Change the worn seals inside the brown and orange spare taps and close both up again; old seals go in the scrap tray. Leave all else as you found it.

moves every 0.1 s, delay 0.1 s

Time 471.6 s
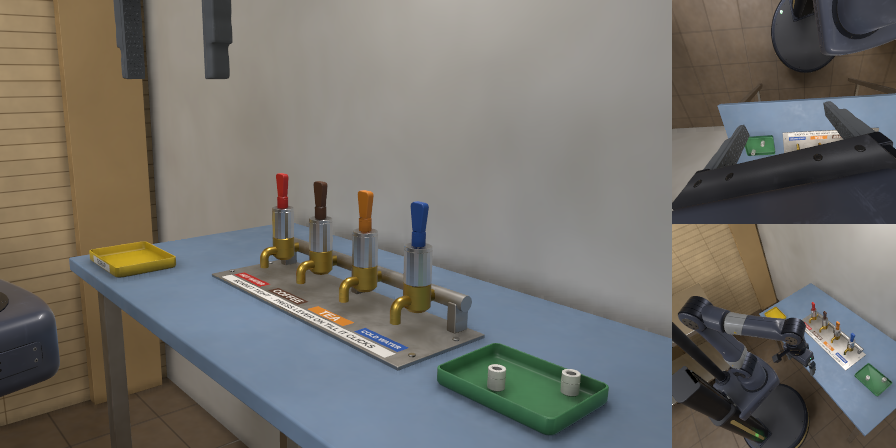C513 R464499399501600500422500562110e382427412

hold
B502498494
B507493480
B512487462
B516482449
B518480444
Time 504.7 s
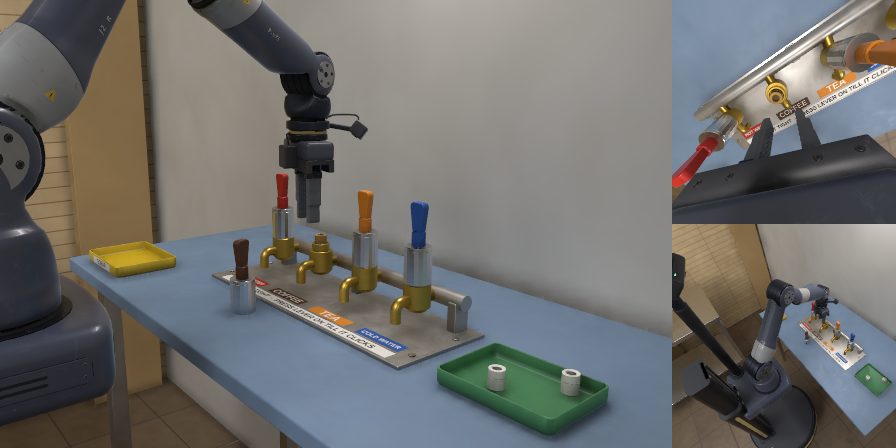C513 R492559512499600500540500408034e449452458

R508521506
R502516501500500500482
R499509499
hold
hold
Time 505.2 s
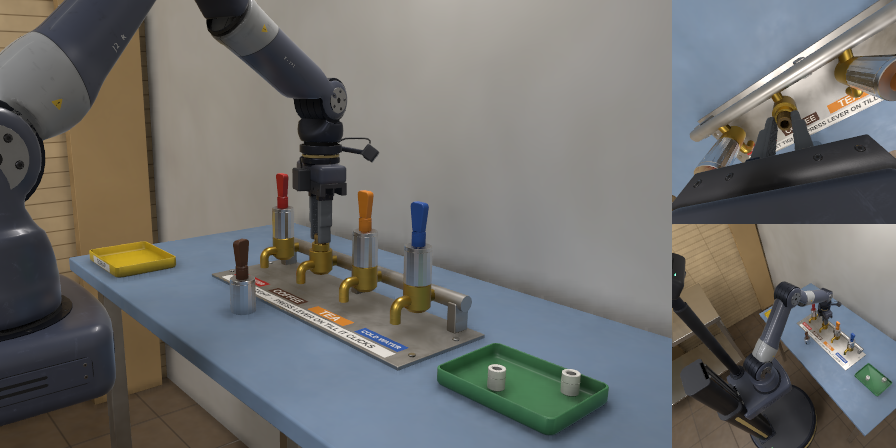C513 R495566514499600500540500408020e452457461

R499499499
hold
R499499499501500500495
hold
R499499499500500500500
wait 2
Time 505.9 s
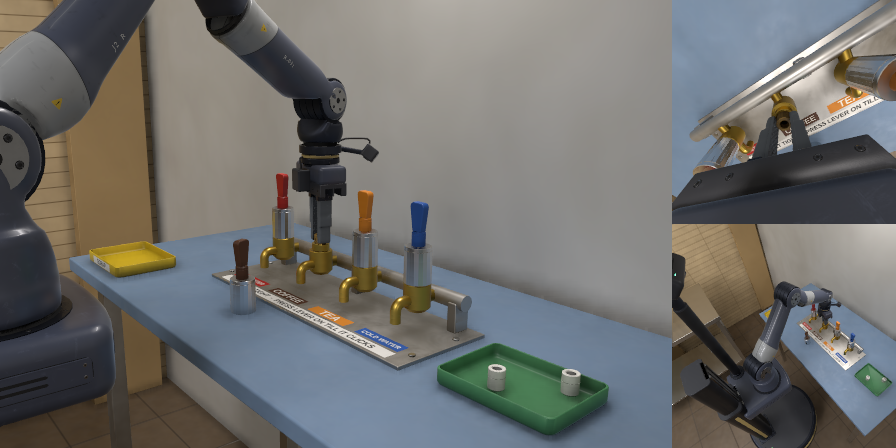C513 R495566514500600500540500408020e452457461

R499490499
R497480500
R490476502
R481479504
R467484508
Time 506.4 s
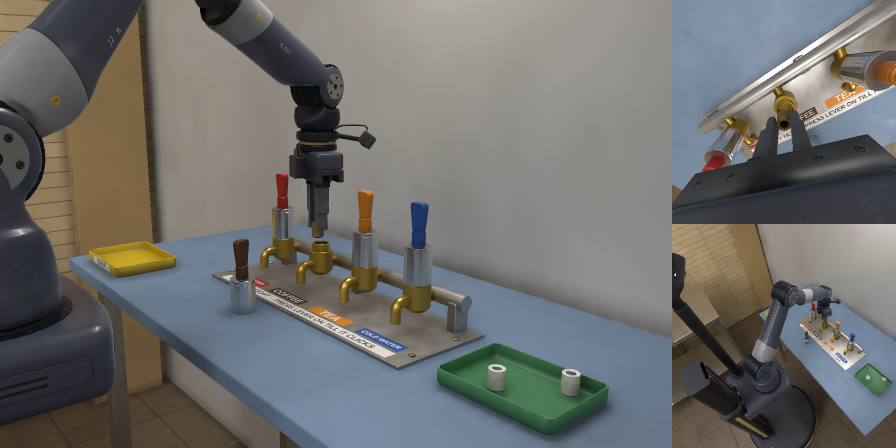C513 R492559514500600500540500408020e447452459

R454488513
R447493517
R444498519
R443502520
R445503521
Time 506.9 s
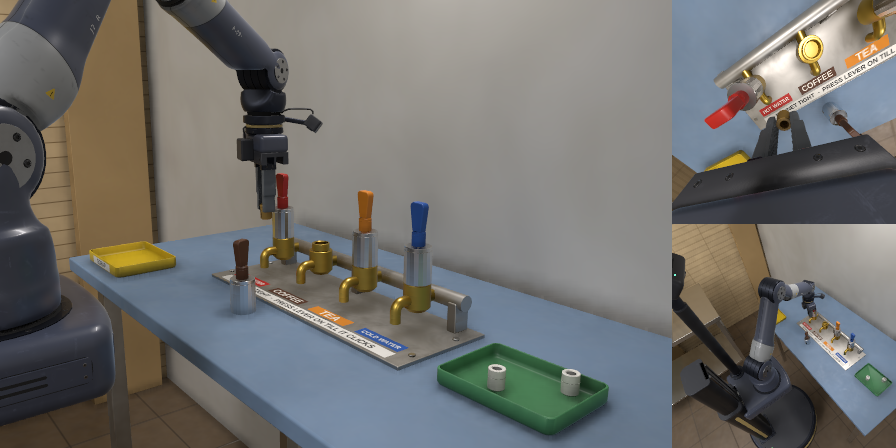C513 R465555524500600500540500408020e433448462

R446505522
R446507523
R446508524
R448509525501500500500
R449511527
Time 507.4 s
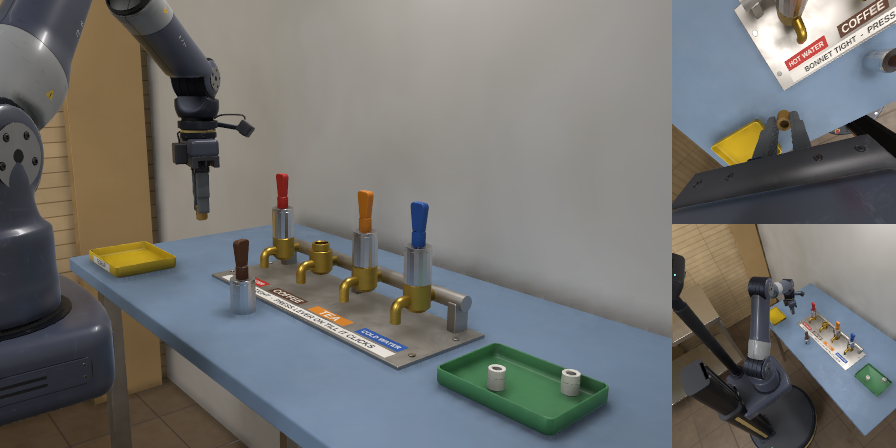C513 R434559537500600499540500408020e419452471

R450513527
R450517529
R453519529
R459522527
R464526525
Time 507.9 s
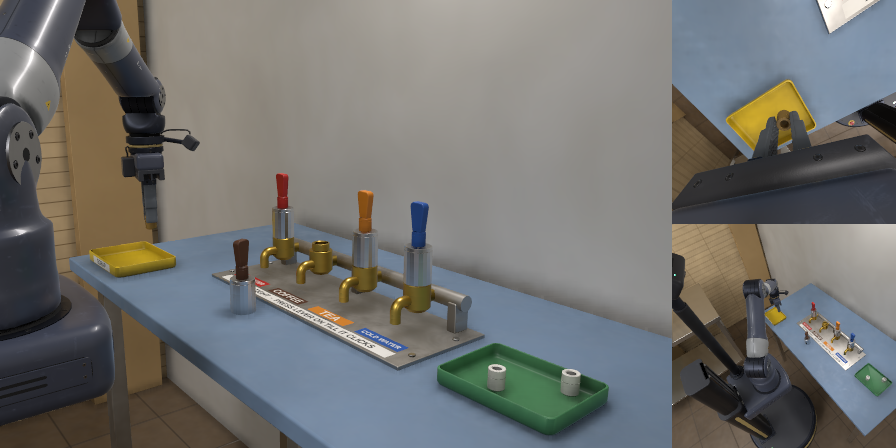C513 R407568553500600500540500408020e407466483

R477527517
R489526509
R496522503
R499517499500500500514
R500510499500500500511
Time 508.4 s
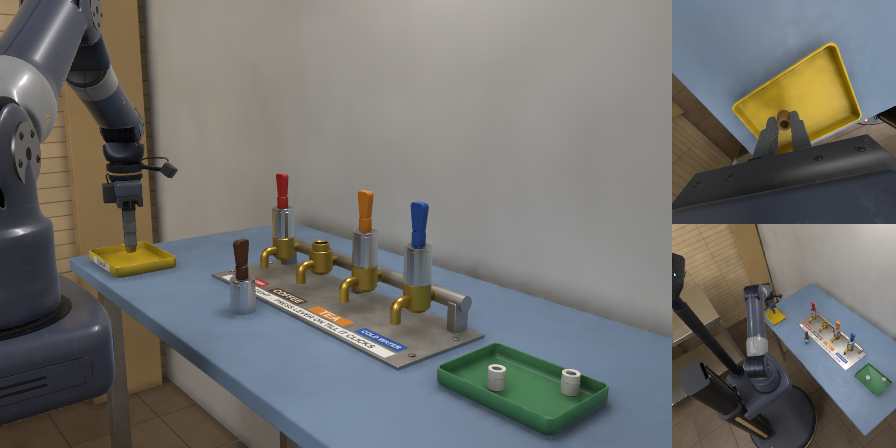C513 R398582560500600500540500408020e403477490

R501503499
hold
hold
hold
R501487498
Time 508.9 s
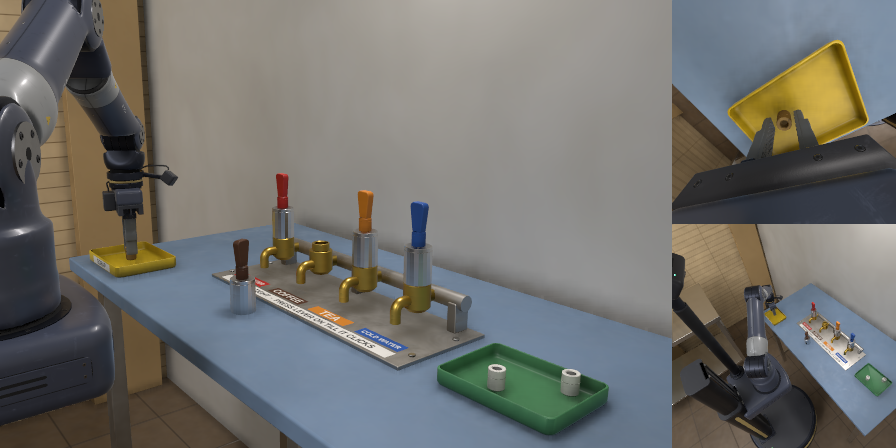C513 R398584560500600500540500408031e403478490

R503474497500501500504
R510466491500502500500
R518465482500502500500
R528468472500503500500
R537471465500503500500
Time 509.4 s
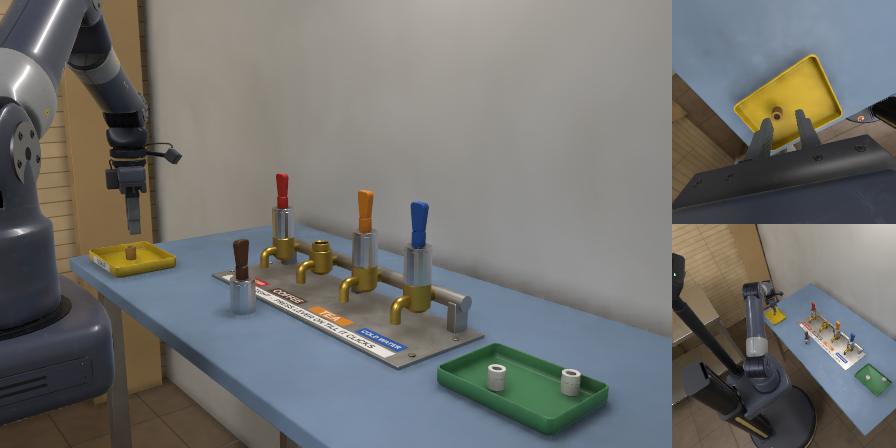C513 R404569555500600500538500407035e407463481

R542476462500504500500
R543480460500504500500
R543485459499504500500
R545487457499505499500
R545489458500505499500
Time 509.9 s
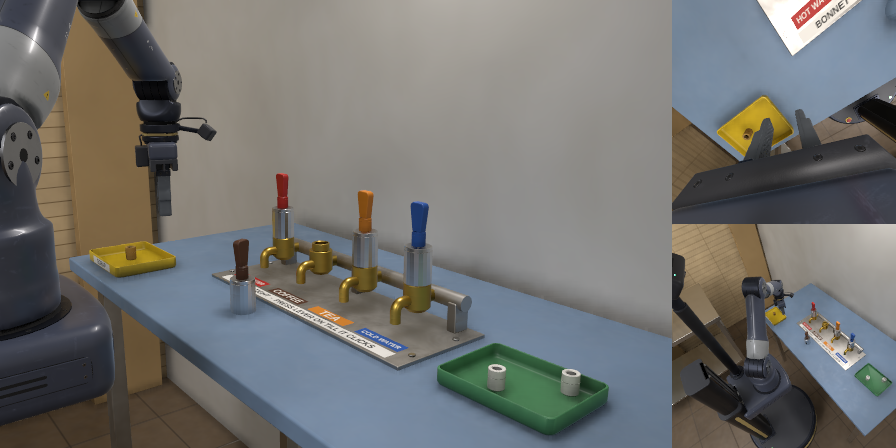C513 R427558533499600500530500405035e418447465

R545490458500505500500
R545492458499506500500
R545494458499506500500
R545495459500506500500
R545495458500506499500
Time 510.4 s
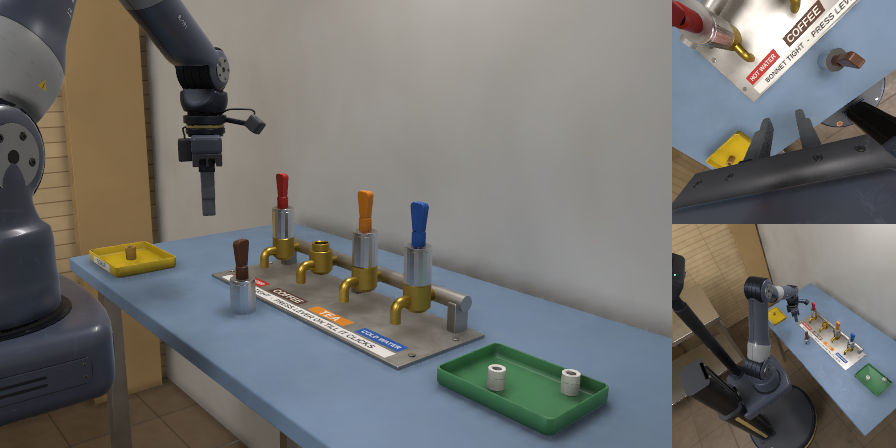C513 R452554510499600500520500402035e428439450

R545496458499505499500
R545497459499506500500
R545498459500506500500
R546499458500506499500
R546500458499506499500
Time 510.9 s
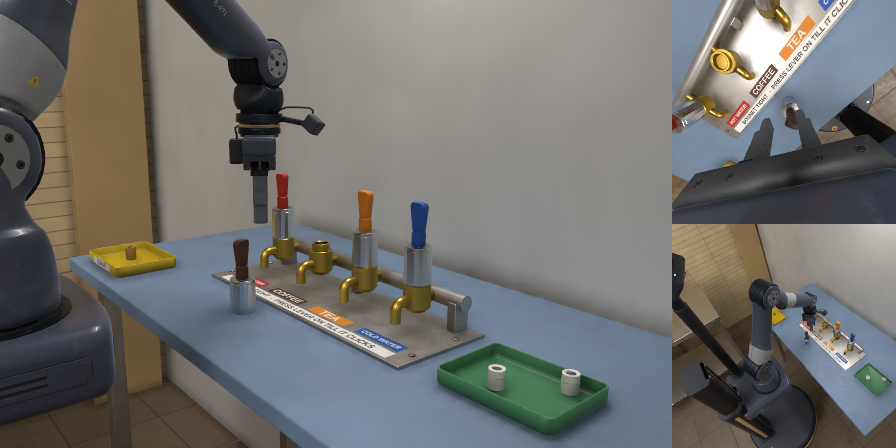C513 R477552487499600501509501400035e437437439

R546501458499506500500
R546501458500506500500
R546502459500506499500
R546504459499505499500
R546505459499505500500
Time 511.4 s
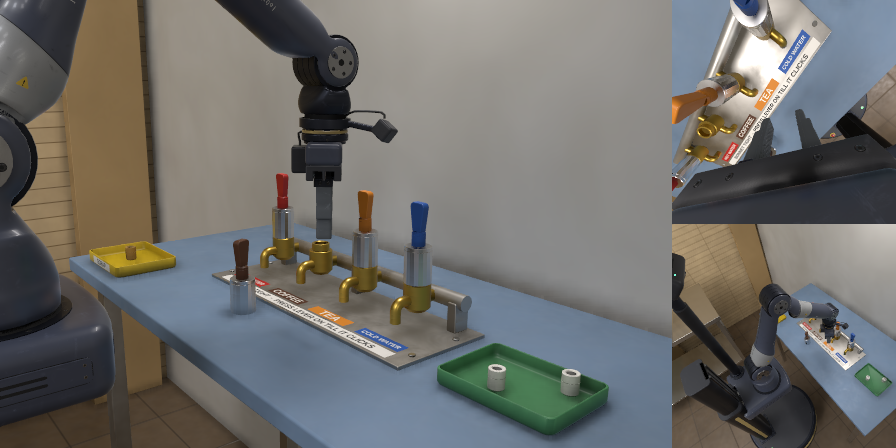C513 R502553464500600500497500400035e449439431

R545506459500505500500
R545508459500505499500
R546511459499505499500
R545513460499505499500
R544517461500504499500
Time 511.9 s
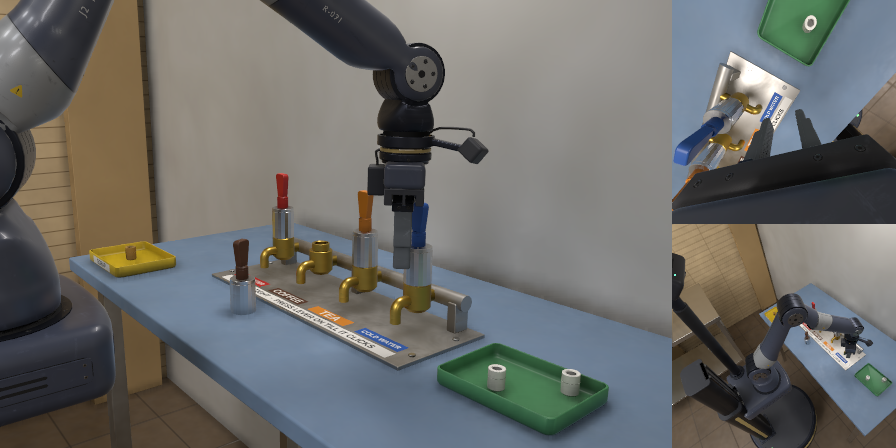C513 R528558441499600500488500401035e466448423

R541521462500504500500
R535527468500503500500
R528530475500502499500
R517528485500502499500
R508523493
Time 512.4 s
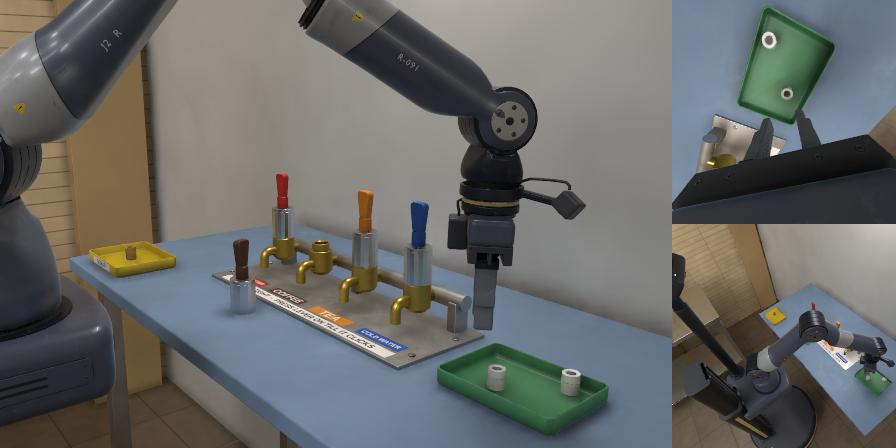C513 R547572424499600500482500402035e481462416

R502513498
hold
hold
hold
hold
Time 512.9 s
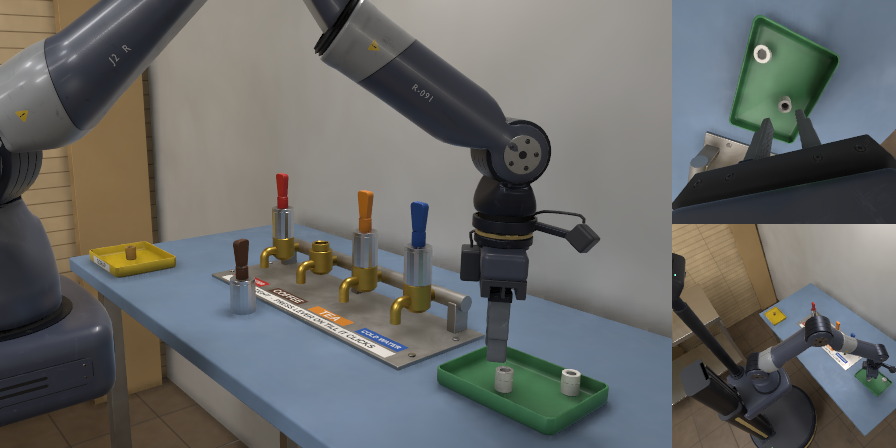C513 R548577423500600500481500402035e483465416

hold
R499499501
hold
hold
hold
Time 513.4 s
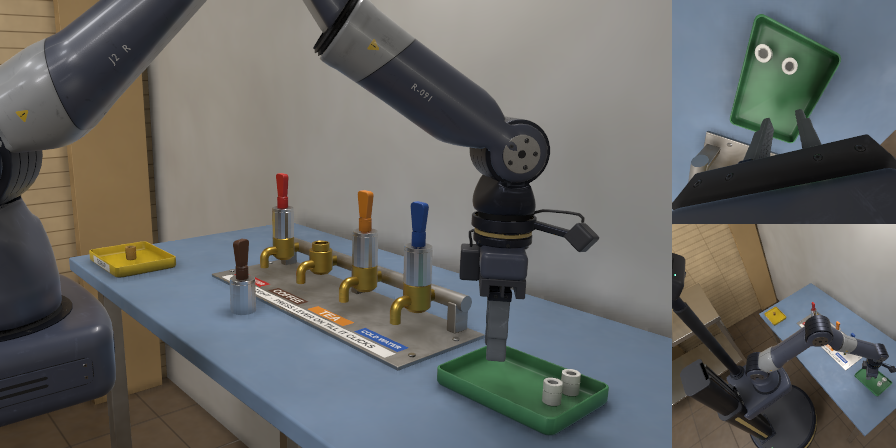C513 R548577423500600500481500402035e483464416

R507498494499518500500
R516497489499537500500
R518498488500547499500
R517499489500552499500
R516499489499553500500
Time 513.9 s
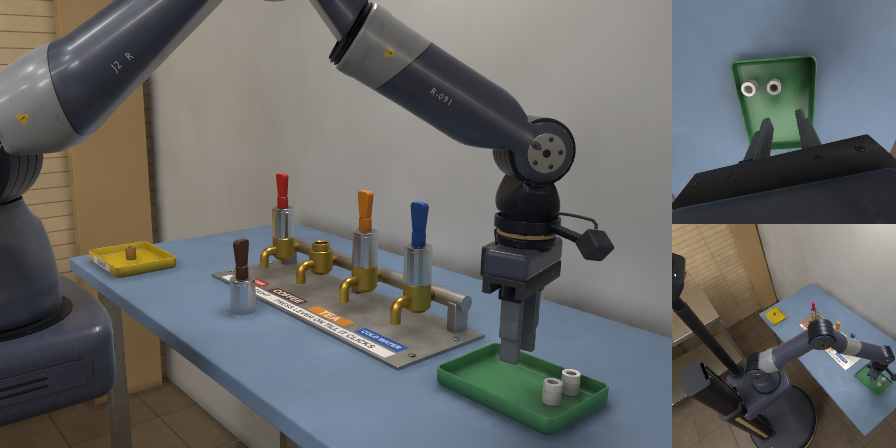C513 R555576418500600500424500435035e486469414

R516501489499553500500
R514506491500548499500
R511512492500540499500
R506516495500524500500
R501517498500508500482
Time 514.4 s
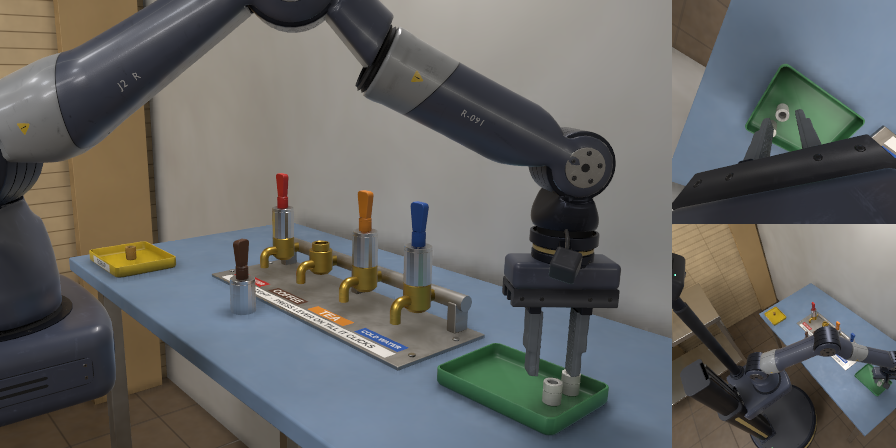C513 R562581414499600500400499507035e491477411

R499511500
hold
hold
hold
hold
R499489500500500500495
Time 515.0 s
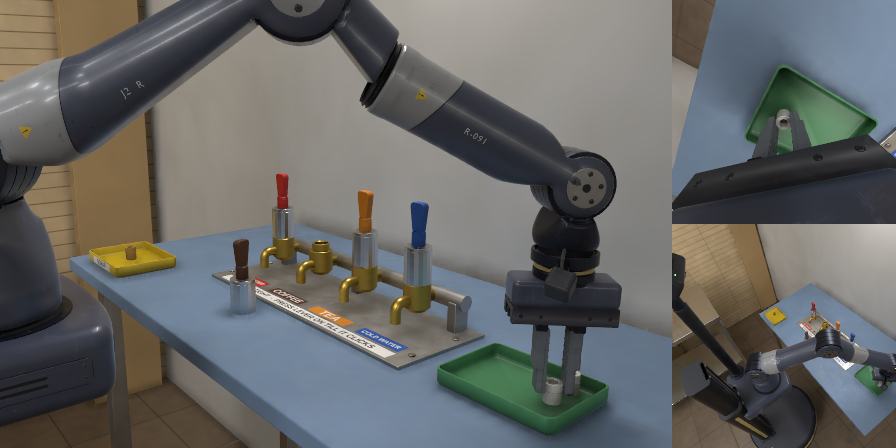C513 R562584414500600500400500508020e491479411

R498479500
R492475502500497500500
R484475505500493500500
R471474512500488500500
R459474519500483500500
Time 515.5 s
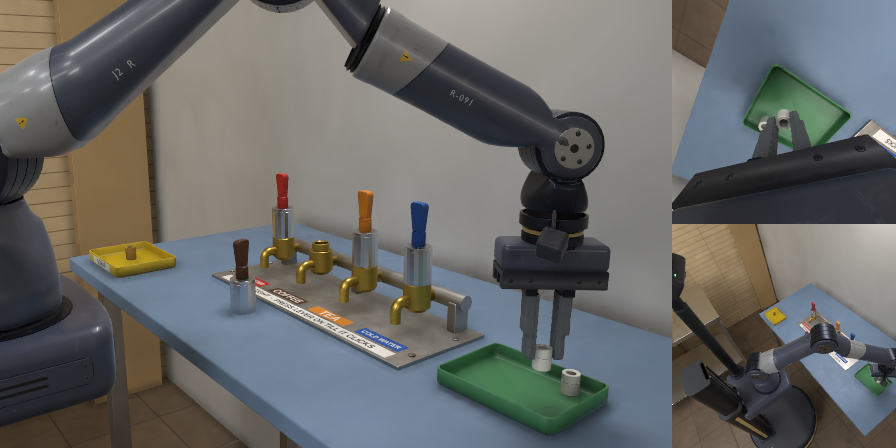C513 R553570418500600500400500494020e484466413

R453477525500479500500
R451480529500476501500
R453482533500473501500
R454484537500471501500
R457486539500471501500
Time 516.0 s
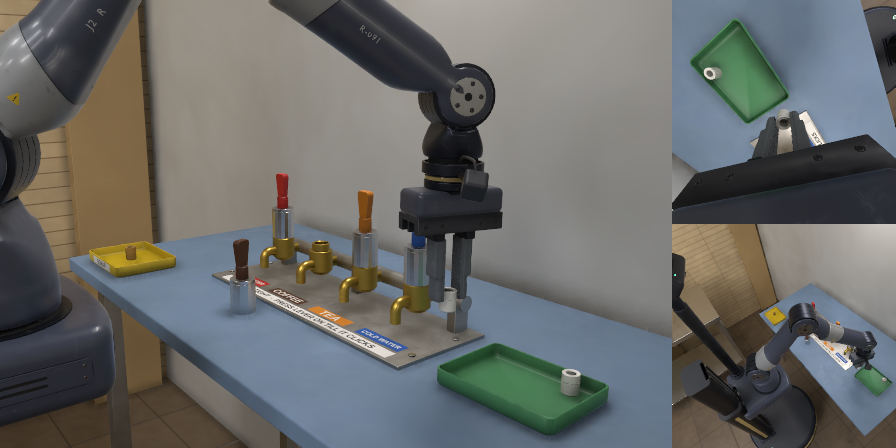C513 R530561434500600499412500452020e466448421

R459487542501469501500
R462488545501468501500
R464489547501467500500
R468490549501468500500
R471492551500468501500
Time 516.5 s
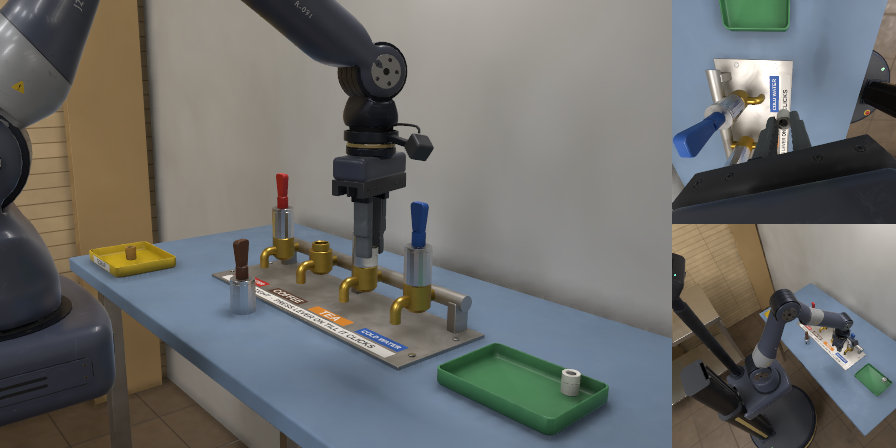C513 R509555459501600500456500410020e452440430

R474494553500469501500
R478495555501470501500
R481496556501472501500
R484498557501474500500
R487501558501475500500
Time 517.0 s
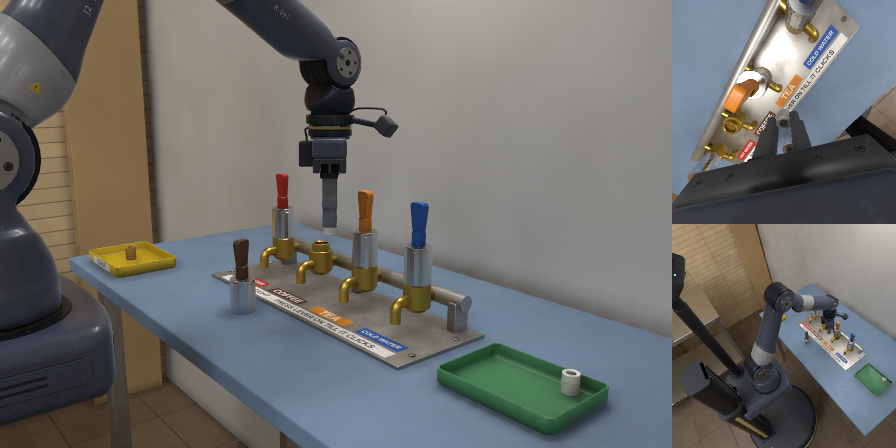C513 R497552490500600499510499401020e447443444

R491505557501478500500
R495510547501484500500
R497514536500488500500
R500516520501493500500
R500515508501496500500
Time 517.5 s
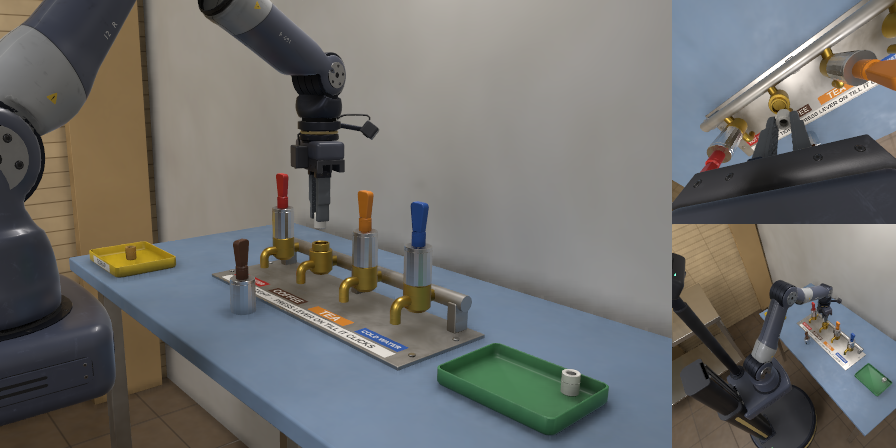C513 R494559513500600499539499408020e450453459

R500508501
R500502499
hold
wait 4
R500499498
hold
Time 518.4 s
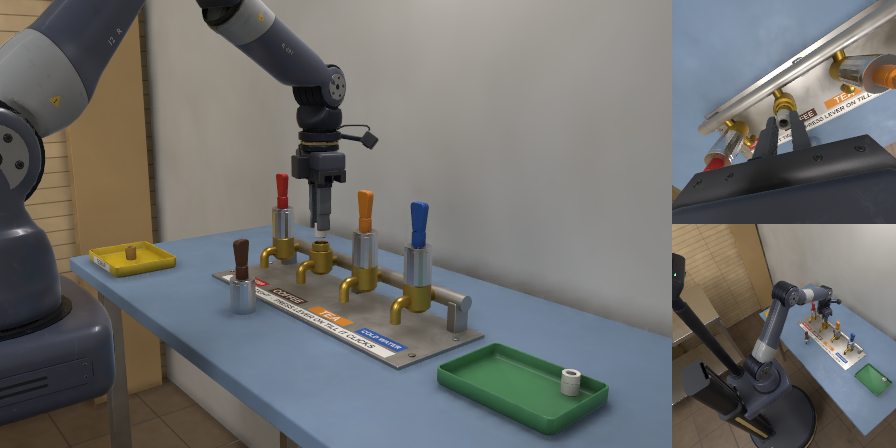C513 R495561514500600500540500408020e450454459

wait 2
R500500498
R500502498
R500504498
R499504499
R499504499
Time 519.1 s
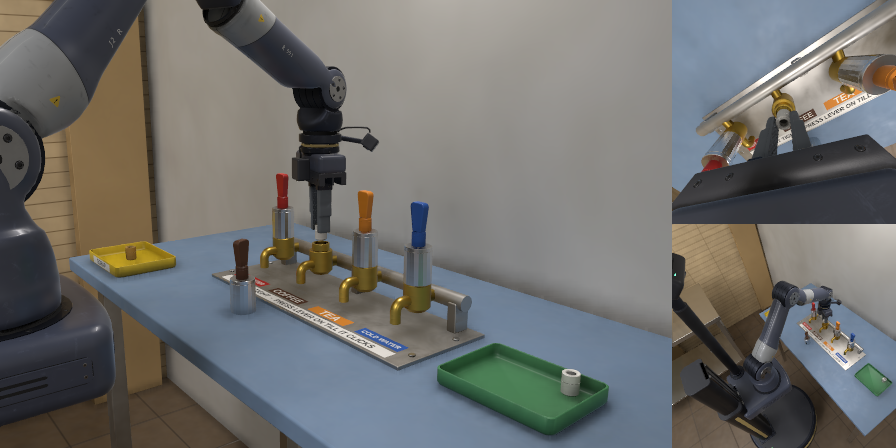C513 R495562513500600500540500408020e451455460

R500504499
R500504499
R500503499
R499503499
R499504499
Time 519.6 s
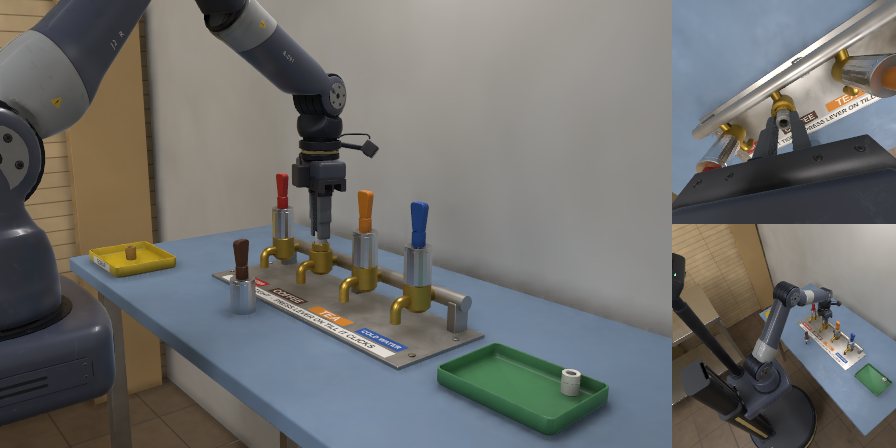C513 R495565513500600500540500408020e451456461

R500503499500500500514
R500501499500500500513
hold
hold
hold
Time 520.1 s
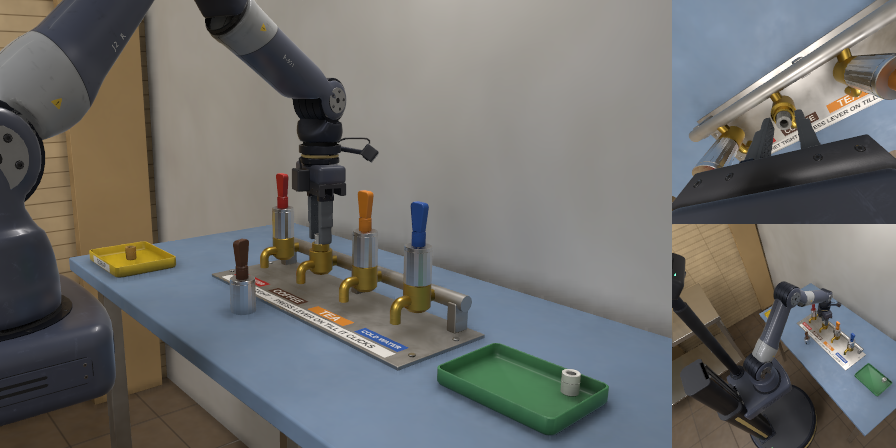C513 R495566513500600500540500408033e452457461

hold
R499489498
R498479497500500500523
R491474492
R483475486
R472476477
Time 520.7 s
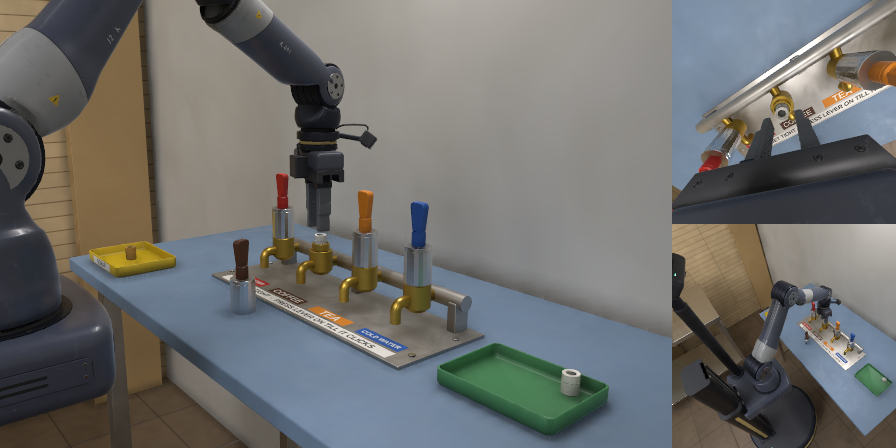C513 R492558511500600500540500408033e447450456

R464480470
R459486467
R457492466
R464500470
R473507477
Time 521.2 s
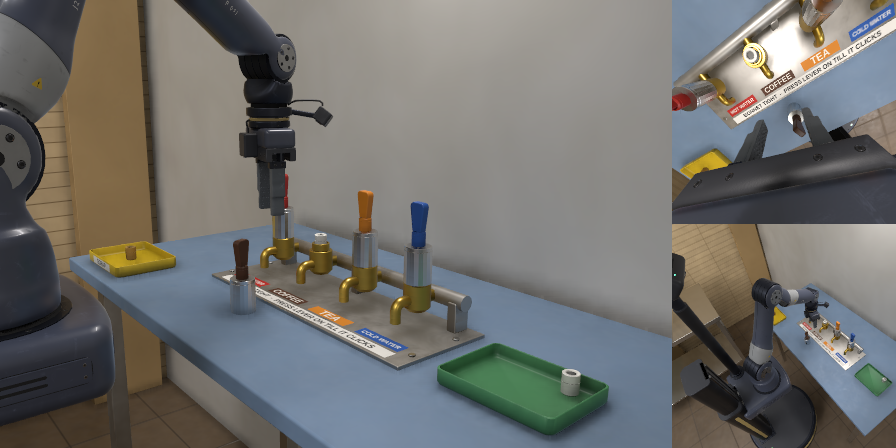C513 R471550495500600500540500408056e433436442

R483513485
R491514493
R496509497
hold
R500500499
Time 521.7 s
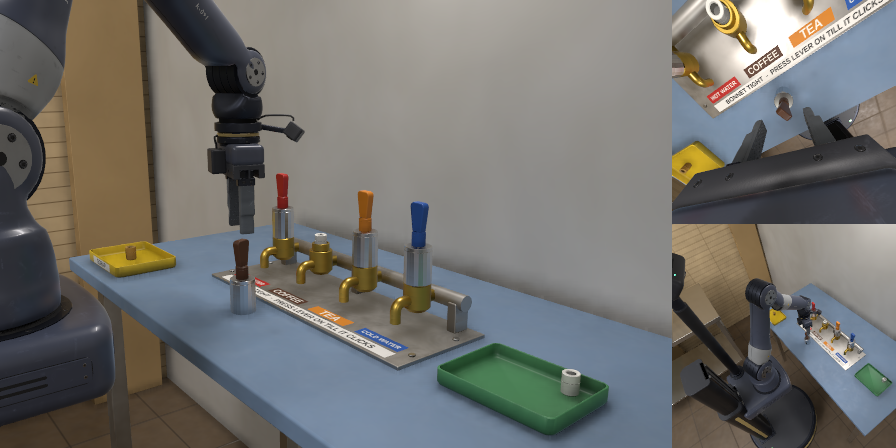C513 R465556490500600500540500408056e432436442

hold
hold
hold
R500509499
R500520500
R500526500
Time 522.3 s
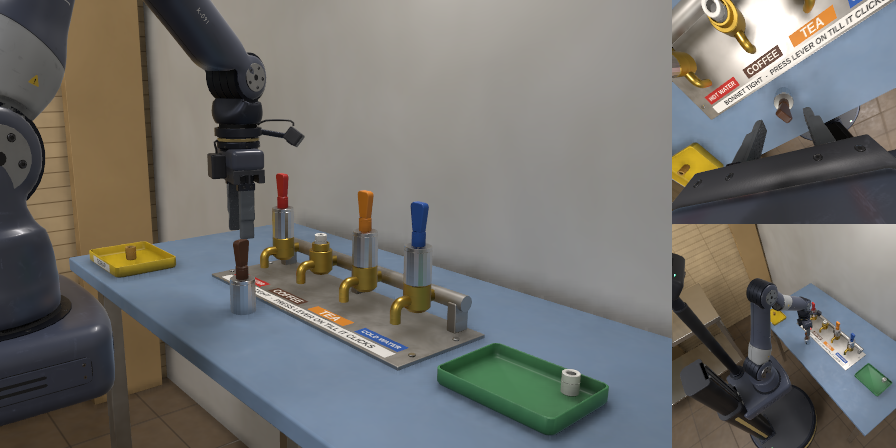C513 R465560490500600500540500408056e434438445

R499528499
R499530499
R500529499
R500525499
R500519499
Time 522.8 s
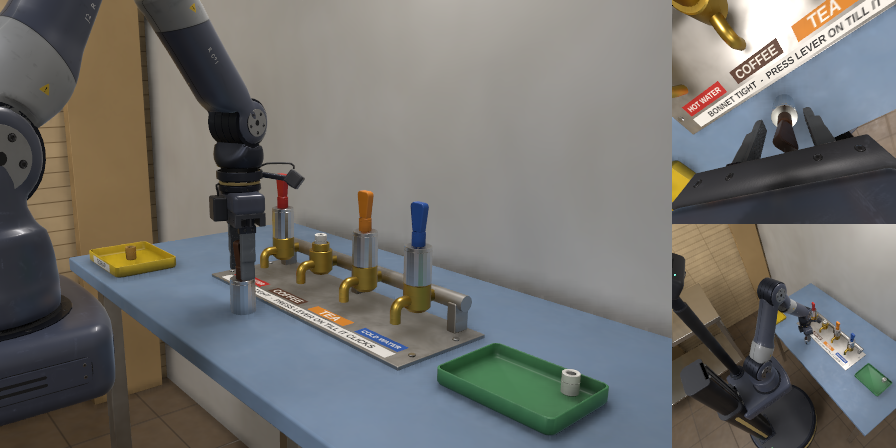C513 R465576490500600499540499408056e440445454

R500511499
hold
hold
R500499499501500500460
R500499499501500500460
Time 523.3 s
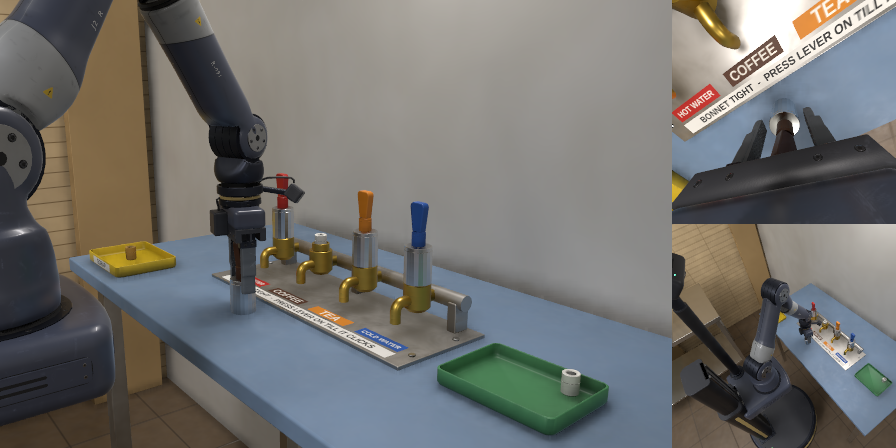C513 R465579490500600500540500408054e441447456

R500499499500500500460
R500499499500500500460
R500499499500500500490
R500499499500500500490
R500499500500500500490
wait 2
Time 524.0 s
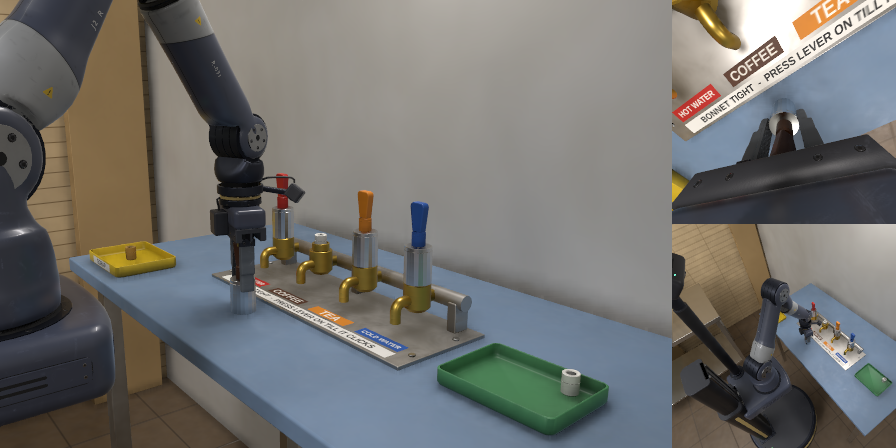C513 R465579490500600500540500408038e441447456

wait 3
R500487499
R503474501
R510463507
R519456514
R529457522
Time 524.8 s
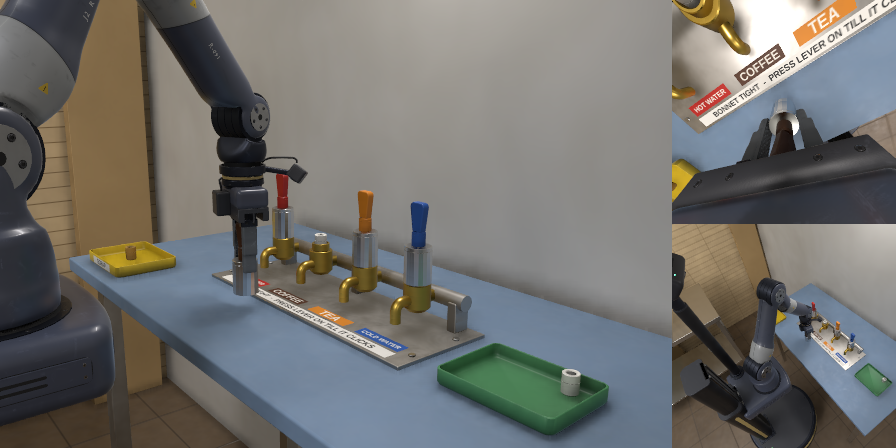C513 R468566493500600500540500408038e437441449

R536463528
R540469531
R541474531
R535485526
R527494521
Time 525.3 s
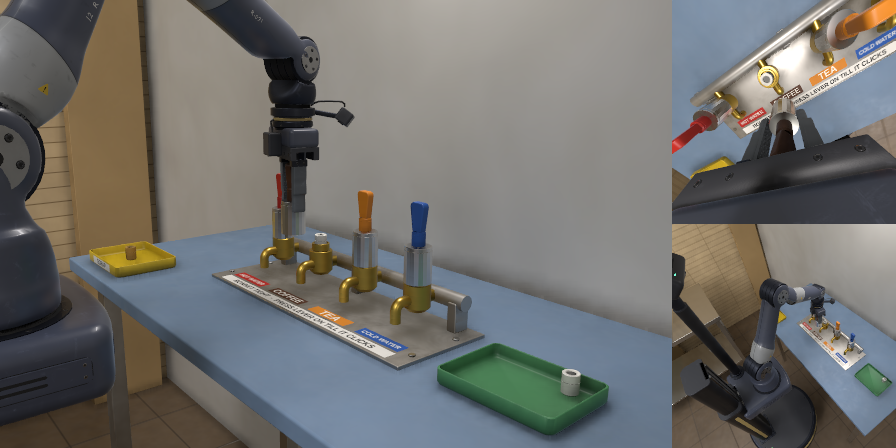C513 R488549508499600500540500408038e445447453

R516506512
R509514506
R503517502
R500515499
R499508498
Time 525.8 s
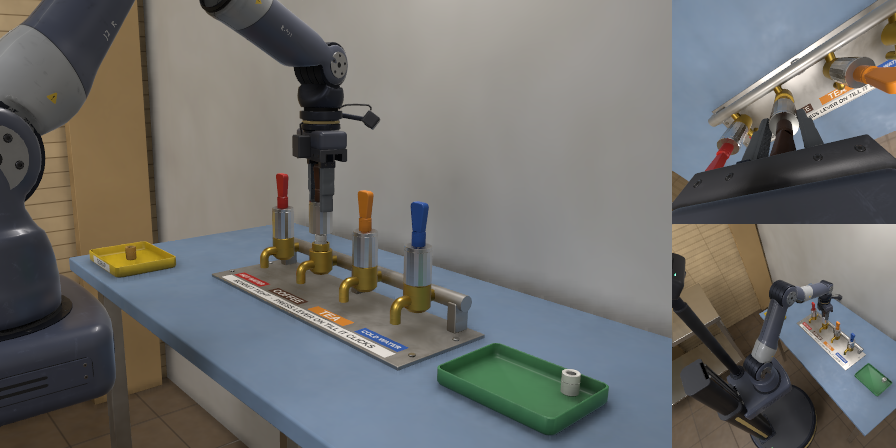C513 R495555514500600500540500408038e449452458

hold
R500499499
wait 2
R499501499
R499503499
R500504499
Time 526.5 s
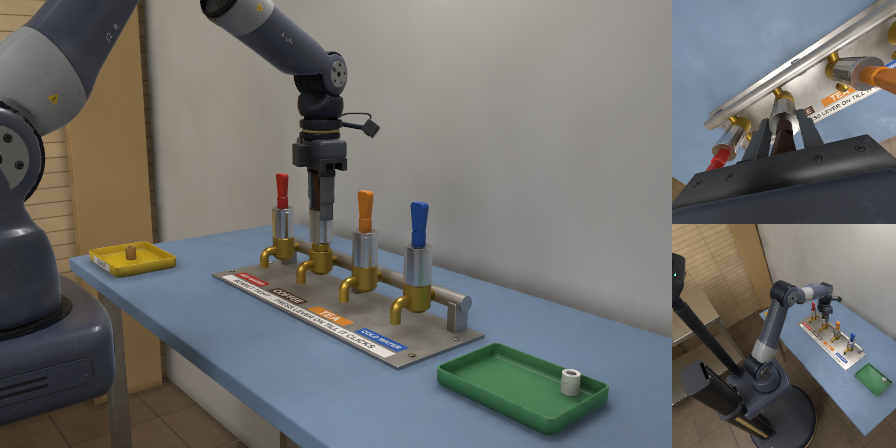C513 R495557514500600500540500408038e449453458

R500503498
R500503499
R499504499
R499504499
R500499499
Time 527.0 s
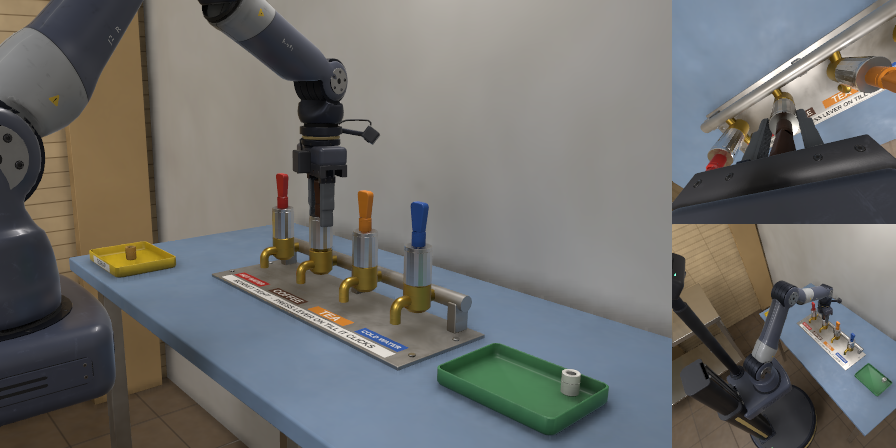C513 R495559513500600500540500408038e450454459

hold
hold
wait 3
R500499500500524499500
R500499500500548499500
R500499500500555499500
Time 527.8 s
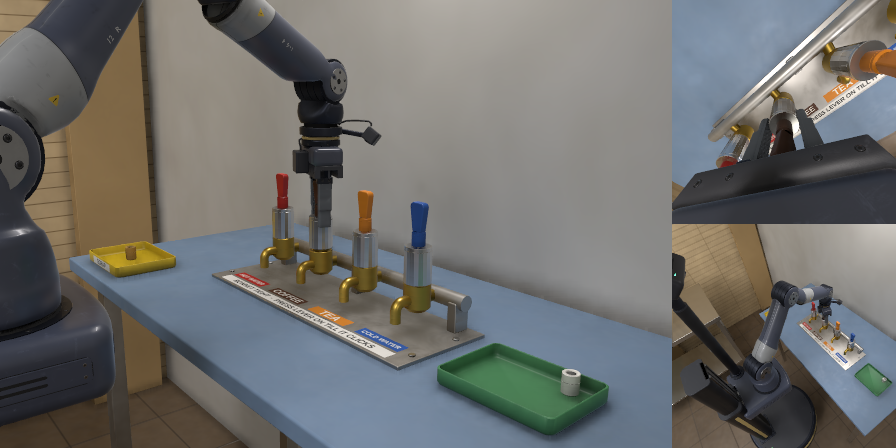C513 R495559513500600500506500400038e450454459

R500499500500557499500
R500499500500557499500
R500499500500556499500
R500499500500557499500
R500499500500557499500
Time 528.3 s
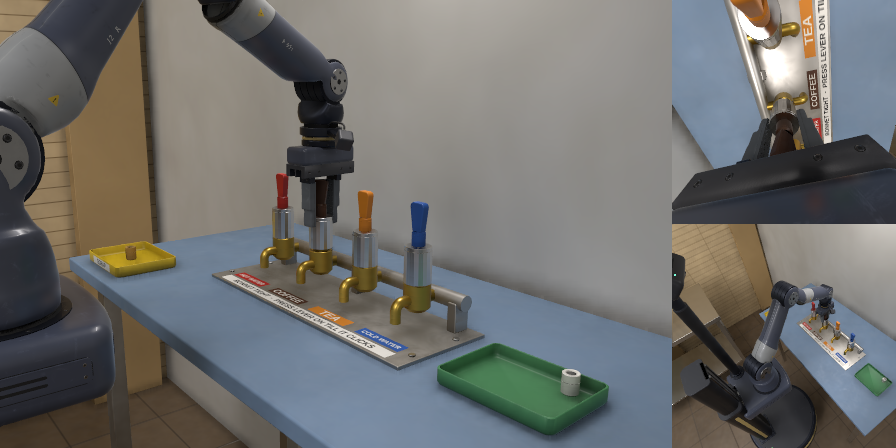C513 R495559513499600500415500447038e450454459

R500499500500557499500
R500499500500557499500
R500499500500556499500
R500499500499557499500
R500500500499557499500
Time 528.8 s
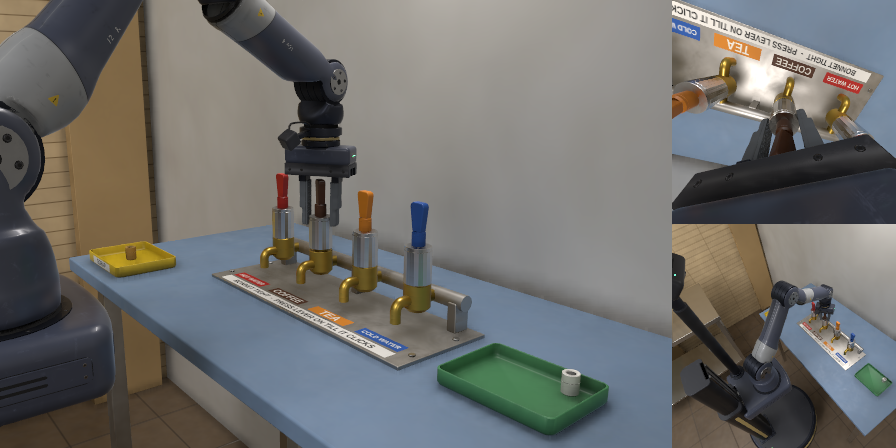C513 R495559513499600500414499550038e450454459

R500500500500556499500
R500500500500557498500
R500500500499557498500
R500500500499556499500
R500500500500556499500
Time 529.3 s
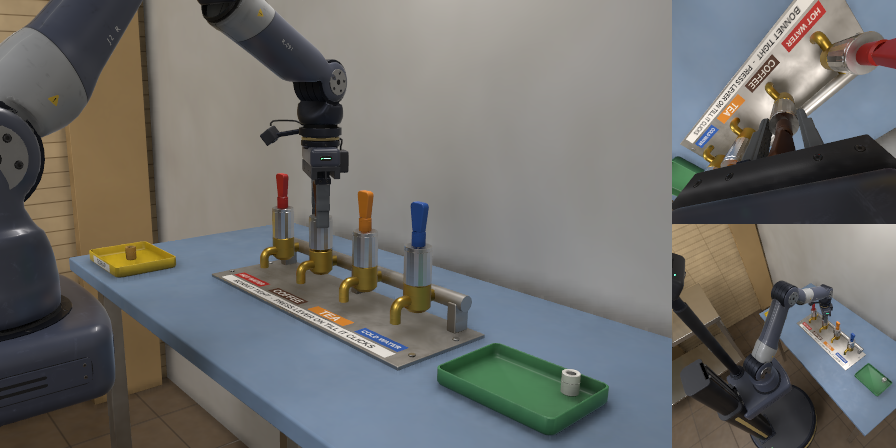C513 R495559513500600500503500600038e450454459

R500500500499557499500
R500500500499556499500
R500500500500557499500
R500500500500557499500
R500500500500556499500
